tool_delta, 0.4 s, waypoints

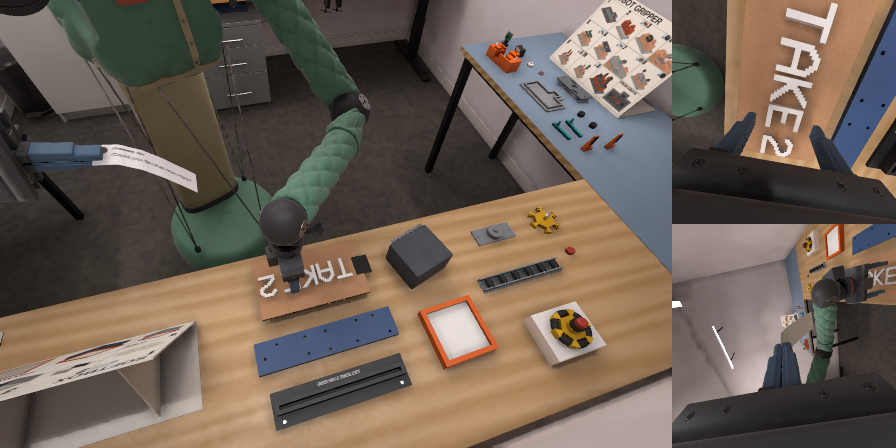R -304 338 329, 94 21 28, -20 98 -6, 0. L -75 740 365, 0 100 0, 28 0 -96, 75. Camera 823, 3 83 56, 100 -4 0

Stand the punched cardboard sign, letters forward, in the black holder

R500500500500500500501 L666499489500500500497
